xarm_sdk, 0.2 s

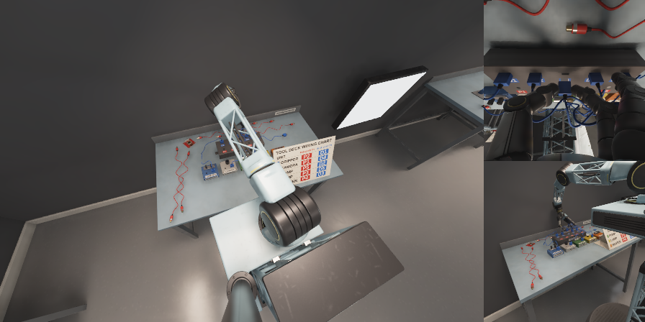R 776 -120 963, -51 2 -86, -13 -99 5, 21, tips 0 -22 176, 30 94 176, 0 22 178, -30 108 171. Camera 4 176 1889, 49 -21 -85, -40 -92 0
arm.set_servo_cartesian([775.7, -119.9, 962.8, 176.7, 30.8, -9.0])
arm.set_gripper_position(116)
arm.move_thumb(0.0, -21.9, 175.6)
arm.move_index(30.3, 93.9, 176.1)
arm.move_middle(0.0, 22.3, 178.0)
arm.move_ring(-30.3, 107.6, 170.6)

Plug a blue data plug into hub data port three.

arm.set_servo_cartesian([776.3, -121.3, 957.6, 175.5, 31.1, -9.6])
arm.set_gripper_position(32)
arm.move_thumb(0.0, -15.9, 173.6)
arm.move_index(30.3, 93.8, 176.1)
arm.move_middle(0.0, 12.2, 175.0)
arm.move_ring(-30.3, 108.0, 170.6)
